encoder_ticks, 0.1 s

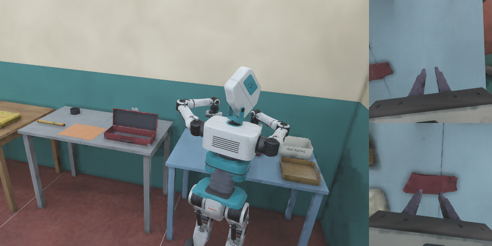R joints 89 7 -89 62 -95 88 -132, 572 -25 895, 8 0 -100, -11 99 -1, 54. L joints 103 51 -100 91 -82 90 -131, 500 297 942, 0 0 -100, -17 99 0, 30. Torso joints 330. Base. Camera -1425 -405 1895, 82 41 -40, 47 -88 5
3062,2127,1040,2749,964,3046,550,54,3217,2632,913,3084,1116,3074,555,30,330,0,0,2048

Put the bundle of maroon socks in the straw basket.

3032,2137,1029,2744,965,3029,484,63,3217,2632,913,3084,1116,3074,555,30,330,0,0,2048
